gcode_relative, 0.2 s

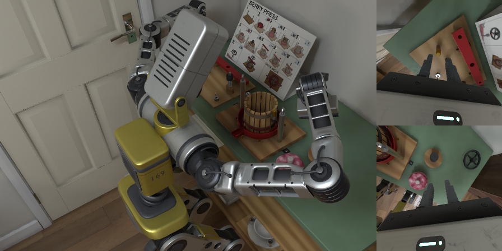R 446 -220 282, 34 0 -94, 67 -70 25, 28. L 486 562 118, 0 0 -100, 69 -72 0, 32. Base. Camera -283 -771 1198, 31 62 -72, 85 -52 -9

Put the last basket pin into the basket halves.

T2 G91 G1 X-0.5 Y0.5 Z-17.9 A0.4 B0.4 C0.5 S32.4
